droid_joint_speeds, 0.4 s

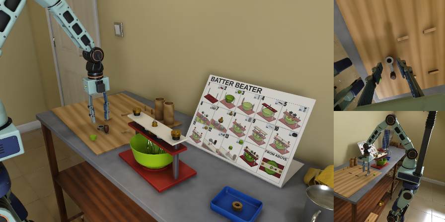R joints -22 35 -12 113 13 33 97, 466 97 70, 0 0 -100, 100 -10 0, 50. Torso joints 435. Base. Camera -59 -905 559, 63 67 -39, 73 -68 0

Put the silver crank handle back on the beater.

[0.05, 0.17, 0.06, 0.00, 0.06, -0.17, -0.05, 0.64, 0.000, 0.000, 0.000, 0.000]
